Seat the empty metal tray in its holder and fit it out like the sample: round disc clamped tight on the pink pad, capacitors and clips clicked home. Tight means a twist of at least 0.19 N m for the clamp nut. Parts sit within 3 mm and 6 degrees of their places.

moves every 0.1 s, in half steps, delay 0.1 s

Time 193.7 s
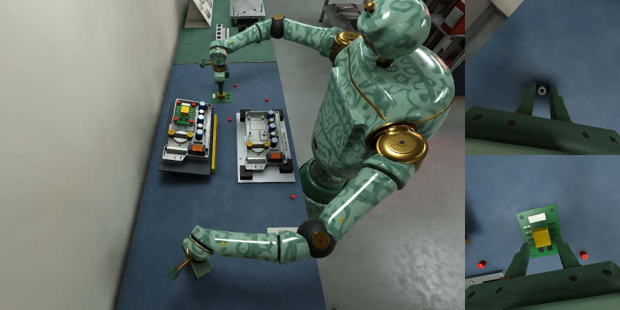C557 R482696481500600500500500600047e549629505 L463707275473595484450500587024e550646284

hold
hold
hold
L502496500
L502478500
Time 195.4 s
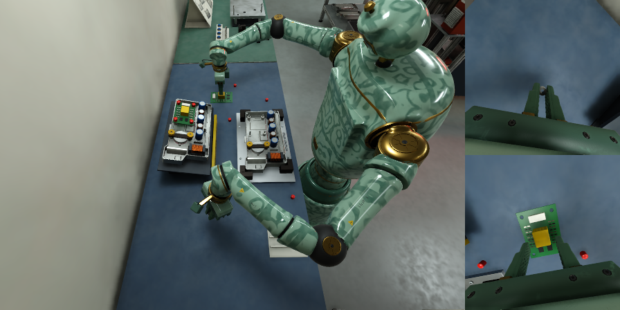C557 R482696481500600500500500600047e549629505 L479685314472595484450500587012e552640278

L540494599
L540492597
L542492597
L542492597
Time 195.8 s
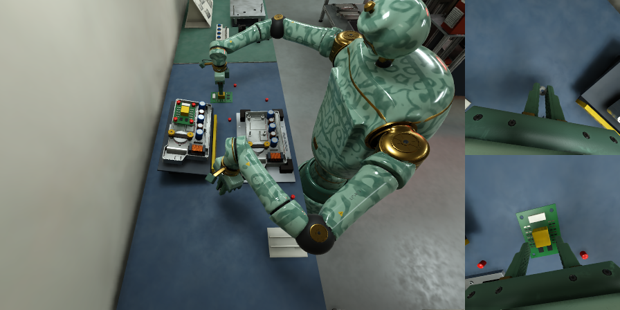C557 R482696481500600500500500600047e549629505 L488684335472595484450500587012e547639285

L540494597
L539494595
L541492595
L541492595
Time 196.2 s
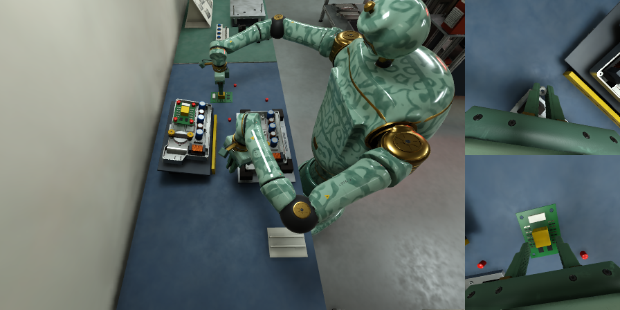C557 R482696481500600500500500600047e549629505 L496682356472595484450500587012e539636296

L539492595
L540490597
L541490595
L541492595
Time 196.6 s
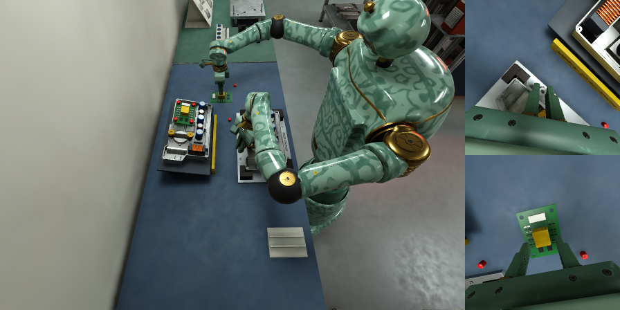C557 R482696481500600500500500600047e549629505 L505681377472595484450500587012e532631312

L539492595
L539492593e495490590
L537498586
L527514559
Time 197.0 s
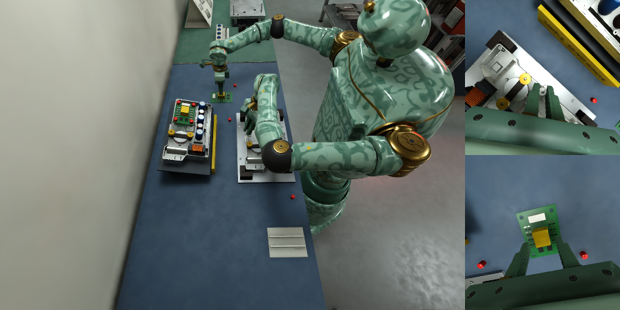C557 R482696481500600500500500600047e549629505 L514679398473595484450500587012e529626332

L514528532
L505522511
hold
hold
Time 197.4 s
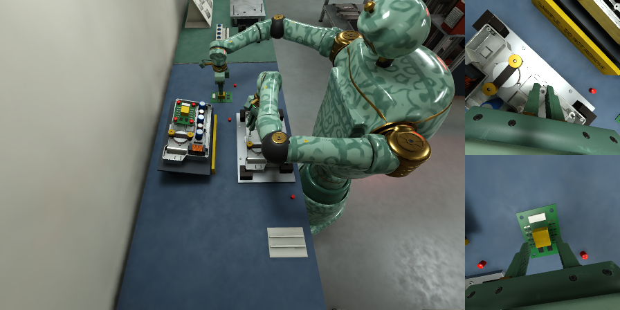C557 R482696481500600500500500600047e549629505 L516684404473595484450500587012e530629341

hold
hold
L501502498
L501506496
L499508496
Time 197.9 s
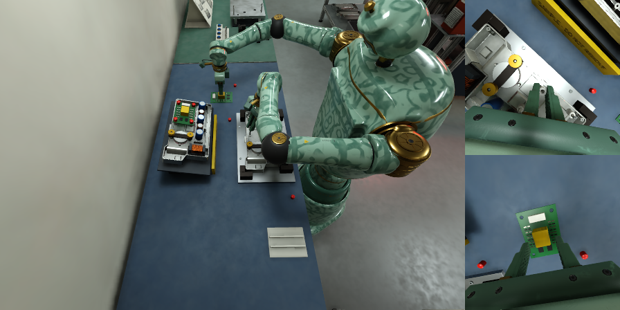C557 R482696481500600500500500600047e549629505 L516684404472595484450500587012e530629340

L500510498
L502510500
L502510500
L502510500
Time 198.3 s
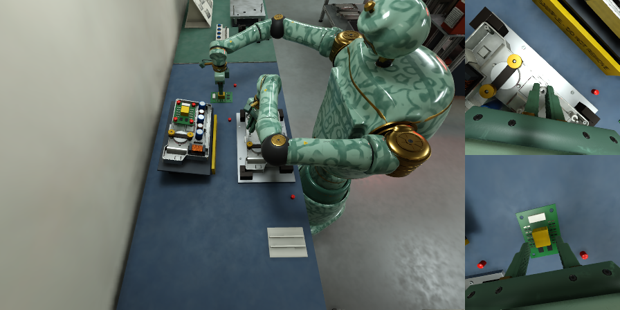C557 R482696481500600500500500600047e549629505 L516686404473595484450500587012e530631340

L500510500
L500510500
L502510500
L502510500
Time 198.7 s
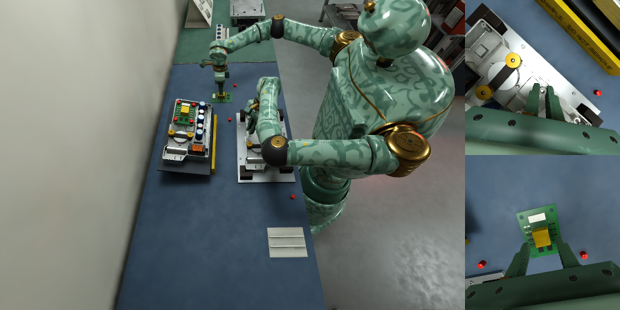C557 R482696481500600500500500600047e549629505 L516689404472595484450500587012e530633340

L500510500
L500510500
L502510500
L502510500
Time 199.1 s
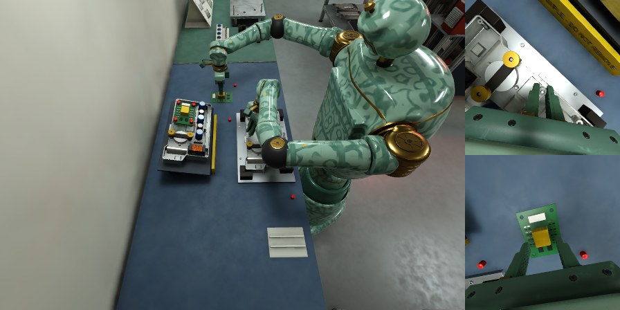C557 R482696481500600500500500600047e549629505 L516691404473595484450500587012e530634340

L500510498
L500508498
hold
hold
